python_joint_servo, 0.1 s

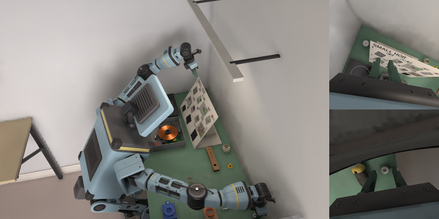R joints 128 52 -102 39 97 -87 -1, 601 -596 36, 0 -1 -100, -20 -98 1, 43. L joints 152 25 -84 49 91 -105 25, 663 270 353, 29 -1 -96, 0 -100 1, 22. Torso joints 307. Base. Camera 18 -1092 1454, 21 70 -68, 93 -35 -8
right.servo_j([2.242, 0.904, -1.777, 0.686, 1.700, -1.522, -0.020])
right.gripper.move(0.043)
left.servo_j([2.650, 0.443, -1.460, 0.857, 1.590, -1.828, 0.432])
left.gripper.move(0.022)
torso.move(0.307)
base.move(0.000, 0.000, 0.000)

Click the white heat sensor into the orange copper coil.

right.servo_j([2.228, 0.904, -1.773, 0.680, 1.700, -1.512, -0.035])
right.gripper.move(0.037)
